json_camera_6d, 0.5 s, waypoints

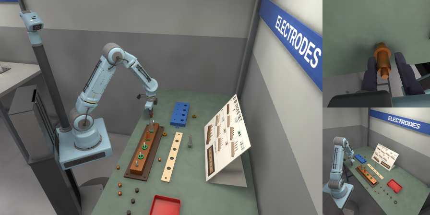R -68 18 1432, 1 83 56, -22 55 -81, 30. Base. Camera 1734, -1 -83 -56
{"arm": {"position": [-0.068, 0.018, 1.432], "rotation": [0.976, 0.111, -0.186, -0.216, 0.551, -0.806], "gripper": 0.030}, "base": [0.000, 0.000, 0.000]}

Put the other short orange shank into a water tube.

{"arm": {"position": [-0.068, 0.020, 1.432], "rotation": [0.976, 0.109, -0.187, -0.216, 0.552, -0.805], "gripper": 0.000}, "base": [0.000, 0.000, 0.000]}
